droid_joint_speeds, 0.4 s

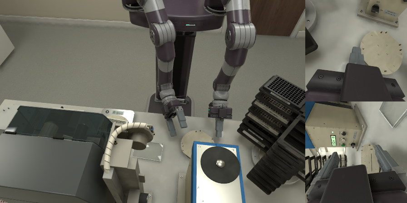R joints -32 86 33 61 11 -76 72, 531 58 89, 90 35 -24, -10 -37 -92, 94. L joints 10 78 34 80 -7 -65 1, 510 242 48, 81 2 -59, 6 -100 5, 0. Torso joints 847. Camera 1043 30 920, -62 -10 -78, -13 99 -2

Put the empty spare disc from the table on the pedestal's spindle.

[-0.02, 0.01, -0.01, -0.01, 0.02, 0.01, 0.00, 0.00, 0.03, 0.01, 0.00, -0.01, -0.02, 0.01, 0.00, 1.00, 0.000]
